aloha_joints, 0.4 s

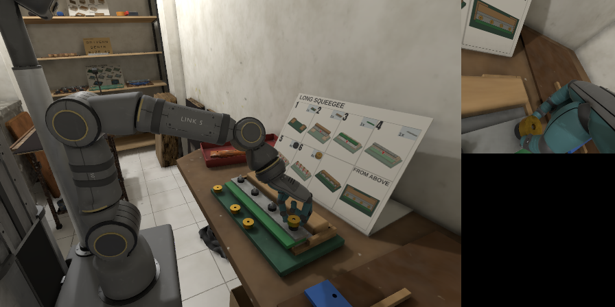R joints 3 -7 -8 114 -29 45 49, 445 -129 925, -1 0 -100, 71 -70 0, 12, tips 11 22 104, 14 54 105, 5 38 53. Torso joints 386. Base. Camera 204 -505 1280, 24 88 -40, 96 -29 -5
[0.057, -0.124, -0.142, 1.987, -0.509, 0.786, 0.849, 0.14, 0.011, 0.022, 0.104, 0.014, 0.054, 0.105, 0.005, 0.038, 0.053, 0.386, 0.000, 0.000, 0.000]

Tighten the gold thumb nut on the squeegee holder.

[0.058, -0.117, -0.135, 1.980, -0.523, 0.799, 0.884, 0.16, 0.011, 0.021, 0.104, 0.013, 0.055, 0.105, 0.005, 0.037, 0.053, 0.386, 0.000, 0.000, 0.000]
